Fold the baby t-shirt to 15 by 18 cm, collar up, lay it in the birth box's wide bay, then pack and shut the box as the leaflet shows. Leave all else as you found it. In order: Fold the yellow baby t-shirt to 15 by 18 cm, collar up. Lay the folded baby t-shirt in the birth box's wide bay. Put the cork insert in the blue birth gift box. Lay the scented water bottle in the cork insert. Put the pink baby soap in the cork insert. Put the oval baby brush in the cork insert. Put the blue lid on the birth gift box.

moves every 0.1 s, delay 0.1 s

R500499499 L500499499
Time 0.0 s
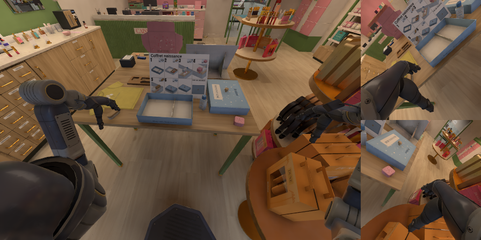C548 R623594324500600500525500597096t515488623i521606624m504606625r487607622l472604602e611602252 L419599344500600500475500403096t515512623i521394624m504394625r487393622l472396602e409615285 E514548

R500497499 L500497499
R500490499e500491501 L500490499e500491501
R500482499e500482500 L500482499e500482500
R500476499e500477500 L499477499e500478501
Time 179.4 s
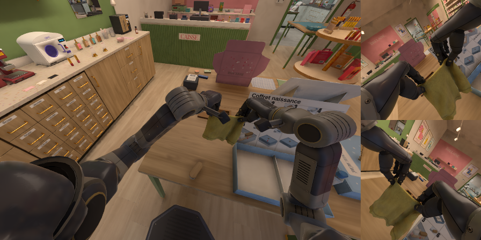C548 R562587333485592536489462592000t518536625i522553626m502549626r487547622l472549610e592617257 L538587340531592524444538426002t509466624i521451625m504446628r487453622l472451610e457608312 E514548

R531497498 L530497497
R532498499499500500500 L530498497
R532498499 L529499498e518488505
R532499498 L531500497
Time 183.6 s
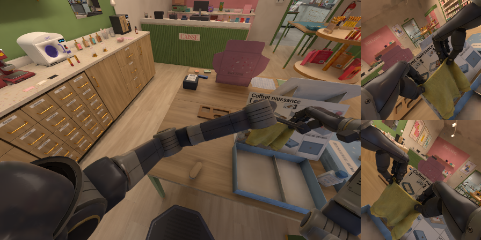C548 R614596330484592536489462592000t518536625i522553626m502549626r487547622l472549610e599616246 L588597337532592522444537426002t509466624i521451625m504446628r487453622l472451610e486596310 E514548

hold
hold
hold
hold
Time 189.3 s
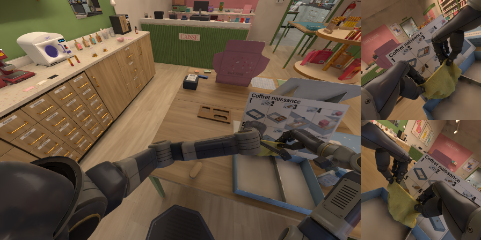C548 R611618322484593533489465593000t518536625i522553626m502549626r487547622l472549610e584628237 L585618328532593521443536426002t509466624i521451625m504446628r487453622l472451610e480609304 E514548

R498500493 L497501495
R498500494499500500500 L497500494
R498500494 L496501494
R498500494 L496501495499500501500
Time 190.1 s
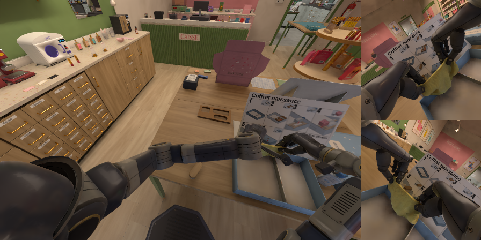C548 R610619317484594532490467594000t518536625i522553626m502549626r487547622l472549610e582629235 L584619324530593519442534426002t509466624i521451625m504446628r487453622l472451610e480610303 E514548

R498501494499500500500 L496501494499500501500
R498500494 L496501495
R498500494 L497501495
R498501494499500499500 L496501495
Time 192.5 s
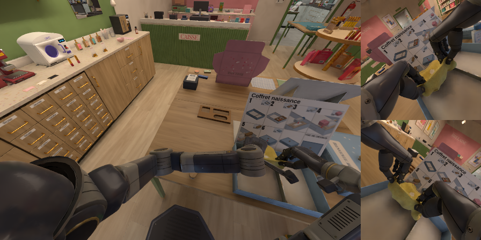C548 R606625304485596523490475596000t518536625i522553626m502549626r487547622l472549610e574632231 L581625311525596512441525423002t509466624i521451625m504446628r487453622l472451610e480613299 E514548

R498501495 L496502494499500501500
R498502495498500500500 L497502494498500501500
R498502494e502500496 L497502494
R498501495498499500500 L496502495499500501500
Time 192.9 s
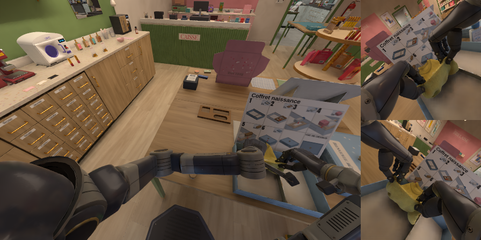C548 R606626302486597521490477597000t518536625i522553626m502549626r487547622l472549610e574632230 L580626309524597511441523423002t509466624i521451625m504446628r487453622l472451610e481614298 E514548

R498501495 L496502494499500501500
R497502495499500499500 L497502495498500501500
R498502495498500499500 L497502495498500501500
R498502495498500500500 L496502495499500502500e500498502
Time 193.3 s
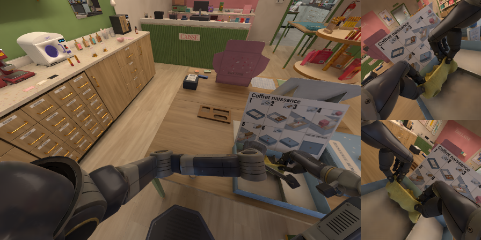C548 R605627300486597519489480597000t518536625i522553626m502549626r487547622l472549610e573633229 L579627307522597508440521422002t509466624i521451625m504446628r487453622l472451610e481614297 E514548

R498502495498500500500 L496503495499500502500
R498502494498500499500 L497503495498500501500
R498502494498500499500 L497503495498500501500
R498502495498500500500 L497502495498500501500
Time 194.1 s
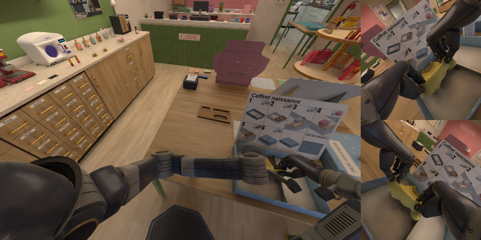C548 R604630296487598513489485598000t518536625i522553626m502549626r487547622l472549610e570633229 L578630303518598504440515422002t509466624i521451625m504446628r487453622l472451610e481615297 E514548

R498502496 L497503495498500501500
R498502496498500500500 L497503495498500502500
R498502495498500500500 L497503495498500502500
R499502495498500499500 L497503495498500501500
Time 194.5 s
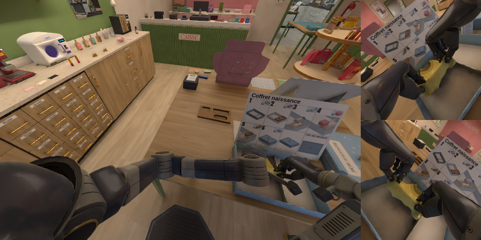C548 R603632294487599510489488599000t518536625i522553626m502549626r487547622l472549610e570633229 L577632301516599502439511421002t509466624i521451625m504447628r487453622l472451610e482615296 E514548

R499502495498500499500 L497503495498500501500
R498502495497500500500 L497503495
R498502496 L497503495498500502500
R498502496498500499500 L497503495498500502500
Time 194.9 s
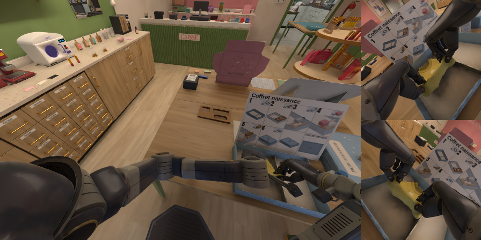C548 R603633292487599507489492599000t518536625i522553626m502549626r487547622l472549610e569634228 L577633299515599499439508421002t509466624i521451625m504447628r487453622l472451610e482615295 E514548

R498503495498500499500 L497503496498500502500
R498503495497500500500 L496503496
R498502495 L497503496498500501500
R498502495498500499500 L497503495498500502500
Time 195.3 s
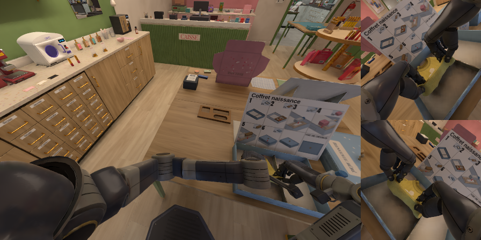C548 R602635290487599504489495599000t518536625i522553626m502549626r487547622l472549610e568634228 L576635297513599497439505421002t509466624i521451625m504447628r487453622l472451610e482615295 E514548

R498502495498500499500 L497503495498500502500
R498503496497499499500 L497503496498500501500
R499503496 L497504496498500501500
R499503496498500500500 L497504496498500502500
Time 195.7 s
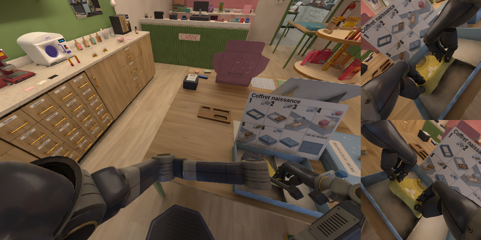C548 R602636289488599500488498599000t518536625i522553626m502549626r487547622l472549610e567634228 L576636295511599494439502421002t509466624i521451625m504447628r487453622l472451610e482616294 E514548

R499503495497501500500 L497504496498500502500
R498503495497500499500 L497503496498501502500
R498503496498500499500 L497504496498501502500
R499503496498500500500 L497504496498500501500
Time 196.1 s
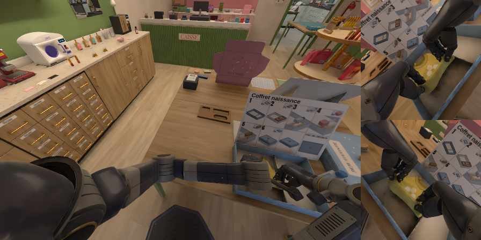C548 R601638287488599497489502599000t518536625i522553626m502549626r487547622l472549610e566634228 L575638294508599491439498421002t509466624i521451625m504447628r487453622l472451610e483616294 E514548

R499503496497500500500 L497504495498500501500
R499503495497500499500 L497503495498500502500
R498503495497500499500 L497503496498500502500
R498502495497500499500 L497503496498500502500
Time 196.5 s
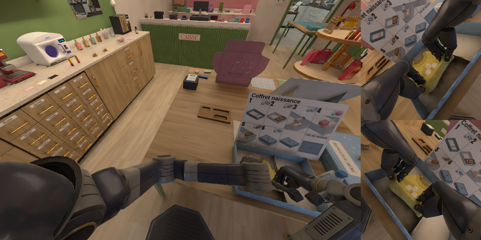C548 R601640285489599493489506599000t518536625i522553626m502549626r487547622l472549610e565634228 L575640292507599489439495421002t509466624i521451625m504447628r487453622l472451610e483616293 E514548

R498502496 L497503496498500502500
R499503496498500499500 L497502496498500502500
R499503496497500499500 L497503496497500502500
R498502496497500500500 L497503495497500502500
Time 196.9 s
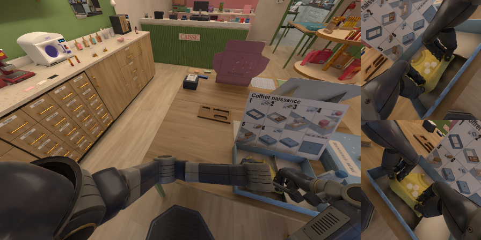C548 R600641283489599489489510599000t518536625i522553626m502549626r487547622l472549610e564635227 L574641290504599485440491421002t509466624i521451625m504447628r487453622l472451610e484616293 E514548

R498502495497500500500 L497503495498500502500
R498501496 L497502496
hold
hold
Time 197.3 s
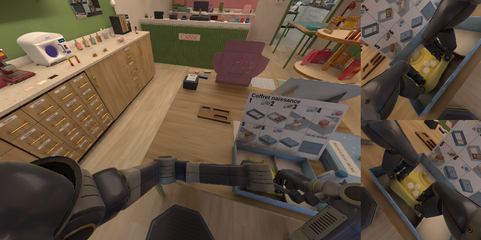C548 R600642282489599487489512599000t518536625i522553626m502549626r487547622l472549610e563635227 L574642289503599484440488421002t509466624i521451625m504447628r487453622l472451610e484616292 E514548

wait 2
R500500499499499499500 L498500499499501501500
R500501497498499499500 L498501499498501501500
R499501496497500499500 L499502498497500502500
R499502496496500499500 L499503497496500503500
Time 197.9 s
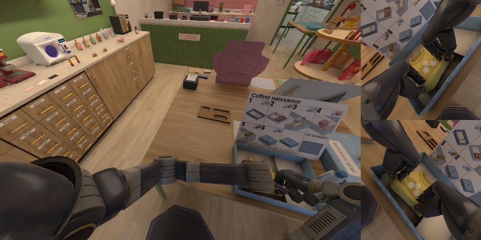C548 R600643281490598484489515598000t518536625i522553626m502549626r487547622l472549610e563635227 L574643288501598481440485422002t509466624i521451625m504447628r487453622l472451610e485616292 E514548

R499503496495500499500 L499503497496500503500
R499503496495500499500 L498503497496500503500
R499502497496500499500 L497502497497500503500
R498500498 L498502498498500502500
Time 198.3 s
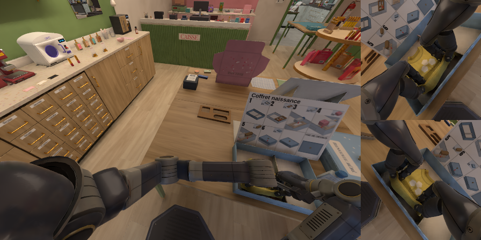C548 R599644280491597478489521597000t518536625i522553626m502549626r487547622l472549610e564635227 L574644287497597476440479422002t509466624i521451625m504447628r487453622l472451610e486615292 E514548

R499500498498499500500 L498502499498501501500
hold
R500499499500500499500 L498500499
hold
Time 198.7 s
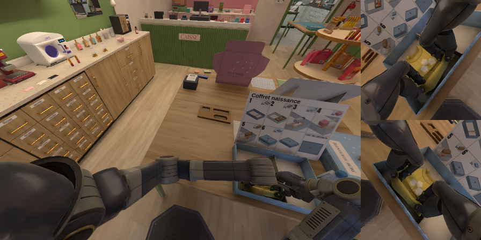C548 R599645279491597476488523597000t518536625i522553626m502549626r487547622l472549610e564635227 L574645287496597474440477423002t509466624i521451625m504447628r487453622l472451610e486615292 E514548

hold
R499499499500500500500t501535483i496478490m503491495r500502500l500501500 Lt510465484i497518491m501515492r500499500l500499500
Rt499521491i498490495m502499497r500507500l499505500 Lt508479493i499506496m500505495r500493500l498493501
R500499500t497503498i499506500m501509500r500509500l500513500 Lt506496499i499491501m500495497r500491500l500487500
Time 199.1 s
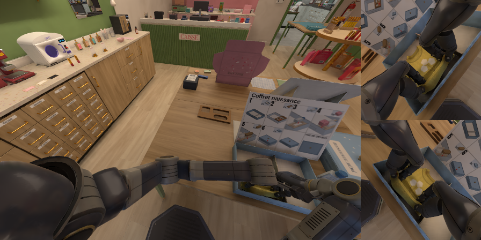C548 R599645279491597476488523597001t519536625i523553627m503550625r487549622l472550609e564635227 L574645287496597474440477423002t509466624i522450625m504446628r487451622l472449610e486615292 E514548

Rt496496500i499509500m501512500r500512500l500511500 Lt506502501i499489501m500492498r500488500l501490500
Rt496494500i498509499m502510500r500510500 Lt505504500i499489499m501492498r500490500l501492499
Rt497493500i499505498m502507500l501505500 Li499492498l501495499
Rt499497500i499501499m500502500 Lt501502500i500497499m500498500
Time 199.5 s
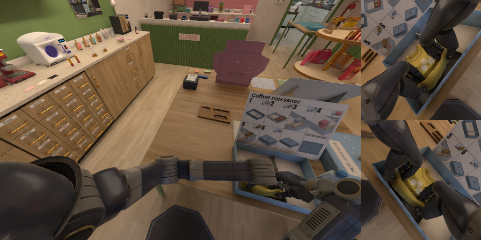C548 R599645279491597476489523597016t515532624i521563626m505563625r487562622l472562609e564635228 L574645287496597474440477423016t516468624i521437625m504438625r487438622l472437609e486615292 E514548

Ri500499500m499499500 Ll500498500
Rt501503500i500501500m499500500r500498500l500498500 Lt500494499r500503500l500502500
Rt501509498i500498499m500499499r500496500l500496500 Lt501486496i500505499m500502499
Rt502513497i500495499m500497499 Lt501480493i500508497m500504498l500503500
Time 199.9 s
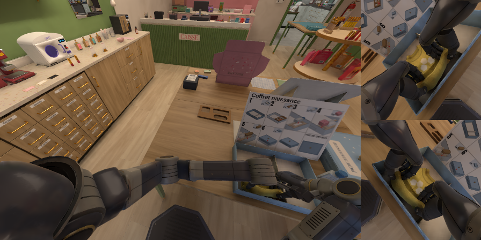C548 R599645279491597476488523597015t515534624i521563625m504563625r487561622l472562610e564635228 L574645287496597474440477423011t516464623i521438625m504438625r487440622l473437609e486615292 E514548

Ri500495499 Lt501486495i500506498
Lt501492498m500502500
Rt500502499r500498500l500499500 Lt501494498i499504499
Rt500501500i500499500 Li499503499r500501500
Rt500499500l500499500 Lt500497499i500503500l500501500
Rt500498500i500501500m500500501 Lt500499500i500501500m500501499
R497499499t500498501l500499500 L498500500t500501501i500501500
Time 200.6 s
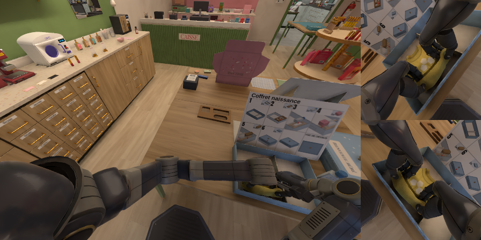C548 R599645279491597476488523597008t515538623i521561625m504560625r487557622l472559609e564635228 L574645287496597474440477423007t516461623i521438625m504439625r487442622l472440609e486615292 E514548

Lt500501501r500501500
Rt500499501 Lt500501500i501500500m500500501
R499499500 L498499499t500501500l500501500
Rr500499500
Lt500501500
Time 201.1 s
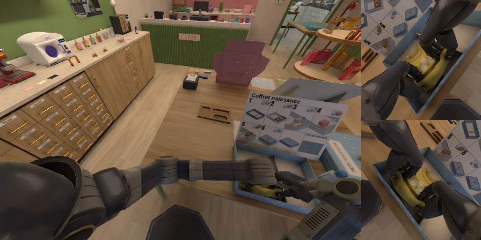C548 R599644280491597476488523597011t515536624i521561625m504561626r487556622l472558609e564635227 L573645287496597474440477423011t515464624i522438625m504438626r487443622l472441609e486615292 E514548

Li499500500
R499497499499500500500 L499497499500499501500
R499493498498500500500 L498494499499499501500
R499489498498500500500e519496491 L498490497498500501500
R498487497497501500500e529492480 L498488495498500502500
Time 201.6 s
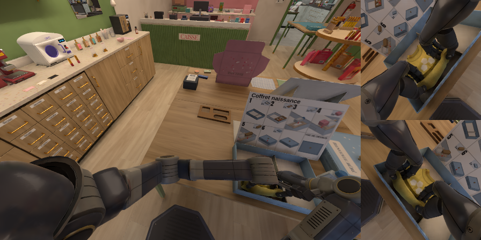C548 R599642279491596474488525596011t515536624i521562625m504561626r487556622l472558609e568634226 L573643286495596473441475423011t515465624i521438625m504438626r487443622l472441609e487614292 E514548

R498487493497501500500e530490477 L499487493498500502500i500499500
R497486491497500500500e526490480 L498486492498500502500
R497485491e524489482 L497483493
R499483493502500500500e518490485 L495481494502500498500
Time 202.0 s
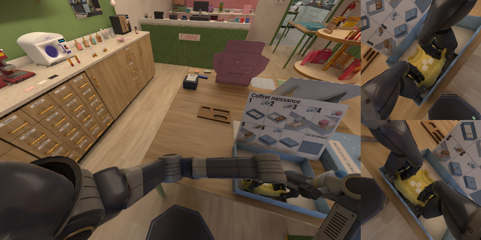C548 R598636276491595470489529595011t515536624i521562625m504561626r487556622l472558609e579629217 L572637284492595470442471424012t515465624i521437625m504438626r487443622l472441609e490612293 E514548

R502481494506500501500e511494491 L493480496504500496500
R504481496508500501500e507496496 L492481499505500496500e498498506
R505482498508500501500 L493482501506500495500t500504501i500502501r500495500l500495500e498497507
R506484500507500501500 L493483503507500495500
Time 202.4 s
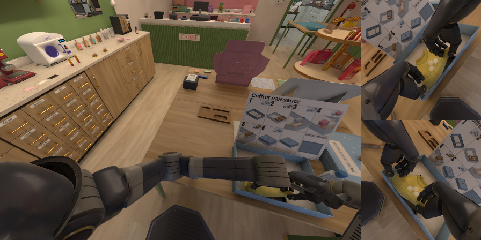C548 R600628275490598480489519598011t515536624i521562625m504561626r487556622l472558609e583627214 L570628283499597478440481422012t515465624i521437625m504438626r487442622l472440609e489611295 E514548

R507485502507500501500t500496500i500500501m500501500r500507500l500506500 L493484505506500496500i500501500
R508486504507500501500 L493484508506500496500
R508487506507500501500r500505500 L494485510506500496500
R509488507507500500500 L495487512505500496500
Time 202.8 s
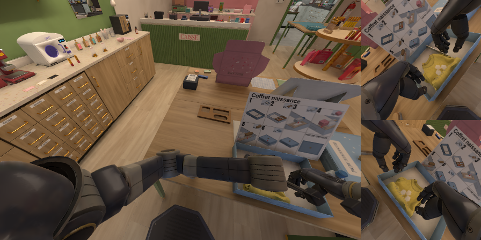C548 R604622277489599491488508599015t515532624i521562626m504562626r487562622l472564610e587625214 L568621287505599487440493421015t515468625i521438625m504438626r487438622l472436609e487611297 E514548

R509489506506500500500 L495490512505500496500
R507491505505500501500 L496493509504500497500
R504494504 L497496506
R501497502502500500500 L498498503501500499500
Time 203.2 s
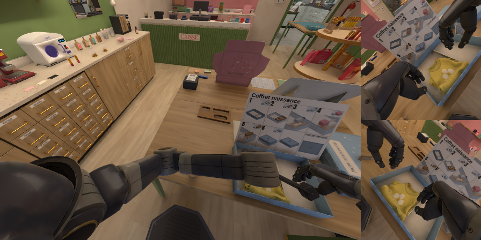C548 R607618280488599498488501599015t515532624i521562626m504562626r487562622l472564610e590624215 L567618292509599492439499421015t515468625i521438625m504438626r487438622l472436609e485611299 E514548

hold
R499499499
hold
hold
R496499501500502499500t500495500i500505500m500505500r500505500l500505500 L493498500
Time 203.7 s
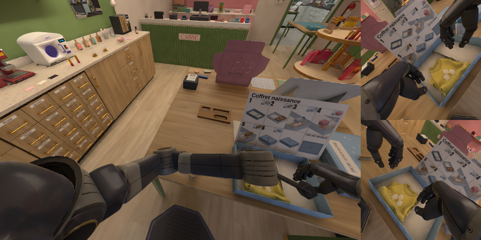C548 R607618280488599499488500599015t515532624i521562626m504562626r487562622l472564610e590624215 L567618292510599493439500421015t515468625i521438625m504438626r487438622l472436609e485611299 E514548

R492500504500505498500t500487500i500513500m500513500r500513500l500513500 L485497501501500501500
R487502507500507497500t500479500i500520500m500516500r500519500l499518500 L478495503
R485505509500509497500t500481500i500519500m500519500l500515500 L474493503501500501500
R483507511500510497500r500512500l501509500 L473493504
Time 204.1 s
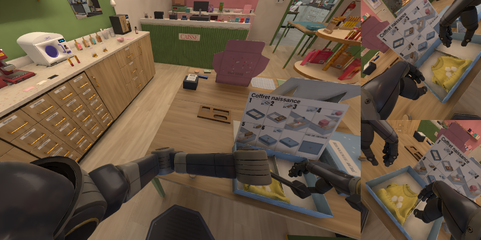C548 R604619283491600499497500600045t515516624i521578626m504576626r487578622l472580610e585627216 L560617293509599494439500420015t515468625i521438625m504438626r487438622l472436609e480613299 E514548

R483510513500510496500r500506500 L474494504501500502500
R483512514500510496500l500503499 L473495504
R483514514500510496500 L472495504501500502500e485502505
R482517514500511497500 L472495504501500502500
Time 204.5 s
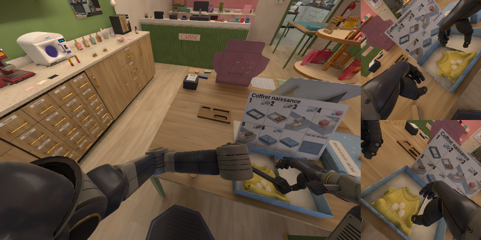C548 R597624289496600500512500599063t515508624i521586626m504586626r487586622l472586609e574632220 L548614295507600495439500420015t515468625i521438625m504438626r487438622l472436609e474615301 E514548

R482520514500511497500l500501500 L473495504501500502500
R485523510500508497500 L479496503501500502500
R490524506500504498500 L485497502
R494524504500502499500 L490498501
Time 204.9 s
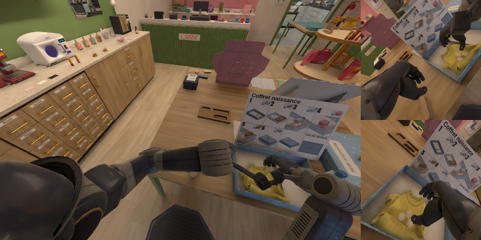C548 R591634294500600500526500597063t515508624i521586626m504586626r487586622l472588609e552635224 L539613297505600496439500420015t515468625i521438625m504438626r487438622l472436609e470616301 E514548

R496523502 L494499500e495498504
R498517501 L497499500
R500511500
R500505499
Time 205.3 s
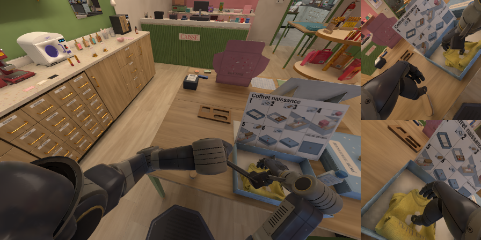C548 R590643296500600500527500596063t515508624i521586626m504586626r487586622l472588609e538634228 L536612298504600496440500420015t515468625i521438625m504438626r487438622l472436609e469616302 E514548

hold
hold
hold
R499500499
R499501498
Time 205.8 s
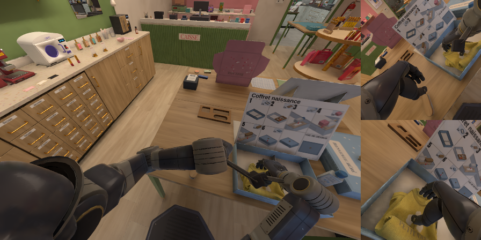C548 R590644296500600500527500596063t515508624i521586626m504586626r487586622l472588609e537634228 L537612298504600496439500420015t515468625i521438625m504438626r487438622l472436609e469616302 E514548

R500503497
R500504497
R500505497
R500505497
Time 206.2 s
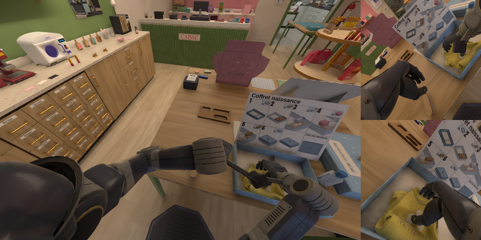C548 R590645295500600500527500596063t515508624i521586626m504586626r487586622l472588609e534633229 L537612298504600496439500420015t515468625i521438625m504438626r487438622l472436609e469616302 E514548

R500505497
R499506498
R499506499
R500505499
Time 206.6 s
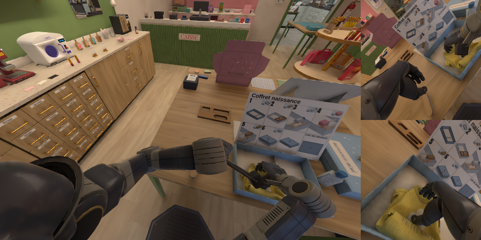C548 R590648294500600500527500596063t515508624i521586626m504586626r487586622l472588609e530632230 L537612298504600496439500420015t515468625i521438625m504438626r487438622l472436609e469616302 E514548

R500505499
R500506500
R500499499
R500498499
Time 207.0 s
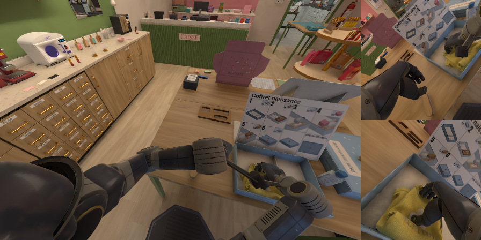C548 R591649294500600500527500596063t515508624i521586626m504586626r487586622l472588609e531632230 L537612298504600496439500420015t515468625i521438625m504438626r487438622l472436609e469616302 E514548

hold
hold
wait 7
R500501500t499501501
hold
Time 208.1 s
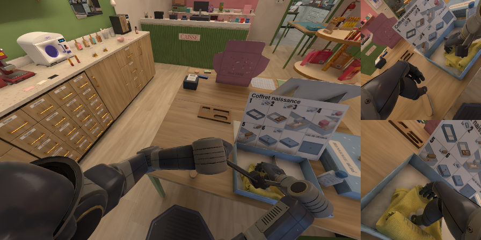C548 R591649294500600500527500596063t515508624i521586626m504586626r487586622l472588609e531632230 L537612298504600496439500420015t515468625i521438625m504438626r487438622l472436609e469616302 E514548

hold
Rt500502500m500499500r500496500l500496500
R500500501t500510499i500496499m500497499r500495500l500495500
R500500503t501520497i500491499m501494499
R500501506t501525496i500488499m501493499l500498500
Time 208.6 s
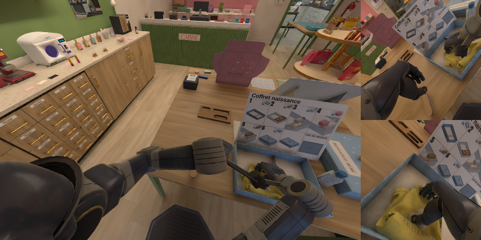C548 R591649295500600500527500596057t515511625i521583625m504584625r487582622l472583609e532633229 L537612298504600496439500420015t515468625i521438625m504438626r487438622l472436609e469616302 E514548

R500501508500499499500t501517497i500490499m500492499r500494500l500494500
R499500508t500506500i500494500m500493500r500491500l500492500
R499500507t500499501m500494500r500490500l500491500
R499500508t500497501r500493500l500493500
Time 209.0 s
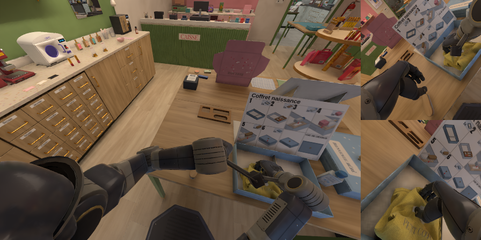C548 R591649298501600499526500597030t515528623i521572625m504574624r487574622l472576609e536634228 L537612298504600496439500420015t515468625i521438625m504438626r487438622l472436609e469616302 E514548

R499500508t500498500m500497500r500495500l500495500
R500501508t501499500r500497500l500497500
R500501508t501499501m500499501
R499500508i500501501
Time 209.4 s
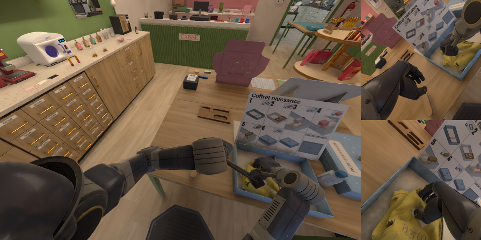C548 R591649302501600499526501597034t514522624i521571625m504571624r487568622l472570609e542635226 L537612298504600496439500420015t515468625i521438625m504438626r487438622l472436609e469616302 E514548

R499500509
R499501509r500499500l500498500
R499501508i500499500m500499500r500498500
R499500508
